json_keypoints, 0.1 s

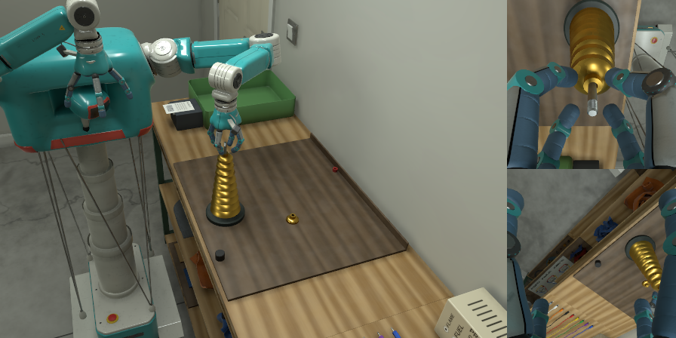R 352 51 452, 0 0 -100, 0 100 0, 126, tips 0 -73 123, 72 0 123, 0 72 123, -72 0 123. L 379 367 265, 0 0 -100, 71 -70 0, 36, tips 0 24 123, 24 0 123, 0 -25 124, -24 0 123. Base. Camera 1422 36 998, -75 30 -60, 35 94 3
{"right": {"points": [352.0, 51.1, 571.7, 351.7, -22.0, 451.7, 351.8, 124.1, 451.7], "thumb": [0.0, -72.6, 123.2], "index": [72.4, 0.0, 123.3], "middle": [0.0, 72.4, 123.3], "ring": [-72.4, 0.0, 123.3]}, "left": {"points": [379.3, 366.7, 385.4, 399.1, 346.9, 265.5, 359.6, 386.2, 265.4], "thumb": [0.0, 24.3, 123.0], "index": [24.4, 0.0, 123.1], "middle": [0.0, -24.7, 123.5], "ring": [-24.2, 0.0, 123.1]}, "base": [0.0, 0.0, 0.000]}

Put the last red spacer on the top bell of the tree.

{"right": {"thumb": [0.0, -72.5, 123.2]}, "left": {"points": [374.0, 380.0, 417.8, 394.1, 361.4, 297.6, 354.2, 401.0, 298.0], "thumb": [0.0, 24.8, 122.7], "index": [25.3, 0.0, 123.1], "middle": [0.0, -25.4, 123.3], "ring": [-24.5, 0.0, 123.2]}}
